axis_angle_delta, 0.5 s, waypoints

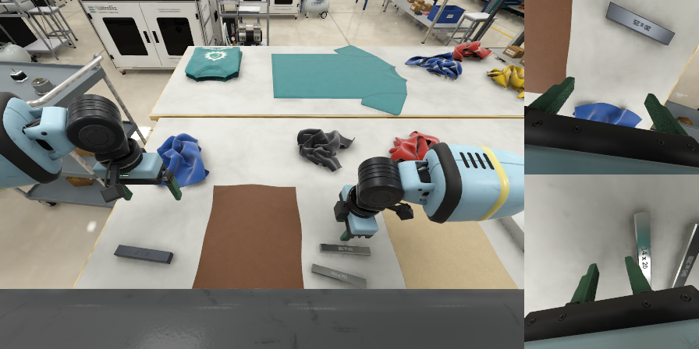R 382 -214 848, 1 0 -100, -100 3 -1, 42. L 424 262 946, 0 0 -100, 0 100 0, 110. Base. Head 0 52. Camera 162 0 1360, 62 0 -79, 0 -100 0

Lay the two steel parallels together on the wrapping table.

right position: -4.6 0.0 0.9; rotation: -0.06 0.67 0.74 0.9
left position: 0.0 0.0 0.0
base: 0.0 0.0 0.0
head: -0.1 0.0
